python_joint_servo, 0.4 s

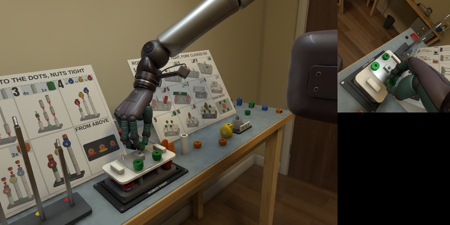R joints 37 82 56 89 -35 45 -87, 495 108 78, 0 -1 -100, -25 97 -1, 14, tips 17 31 124, 23 60 126, 6 61 124, -10 43 56, -22 42 51. Torso joints 866. Base. Camera 52 398 329, 71 -63 -31, -68 -73 -6
arm.servo_j([0.650, 1.438, 0.985, 1.559, -0.615, 0.788, -1.523])
arm.gripper.move(0.014)
arm.move_thumb(0.017, 0.031, 0.124)
arm.move_index(0.023, 0.060, 0.126)
arm.move_middle(0.006, 0.061, 0.124)
arm.move_ring(-0.010, 0.043, 0.056)
arm.move_little(-0.022, 0.042, 0.051)
torso.move(0.866)
base.move(0.000, 0.000, 0.000)

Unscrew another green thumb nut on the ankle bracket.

arm.servo_j([0.373, 1.520, 1.033, 1.228, -0.762, 1.457, -2.248])
arm.gripper.move(0.000)
arm.move_thumb(0.015, 0.051, 0.117)
arm.move_index(0.022, 0.051, 0.121)
arm.move_middle(0.006, 0.054, 0.121)
arm.move_ring(-0.011, 0.043, 0.056)
